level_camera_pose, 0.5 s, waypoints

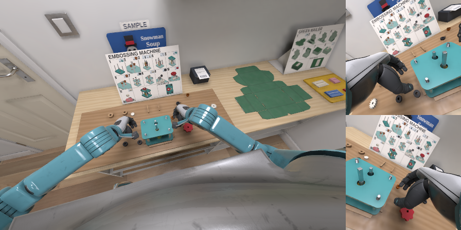R 21 503 284, -25 97 -5, -14 1 99, 35, tips 15 22 124, 24 72 126, 6 72 125. L -182 501 228, 24 97 7, 34 -1 -94, 40, tips 15 -19 124, 24 -74 125, 6 -74 125. Base. Camera 624, 0 85 53, 100 0 0
R505626321475597495486501599035t500500500i500500500m500500500 L455625307524597507534499406040t500500500i500500500m500500500 B500500500

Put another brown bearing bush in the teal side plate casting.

R511624335479598495478500598036t500500501m500500501 L444630303512599507540501408040
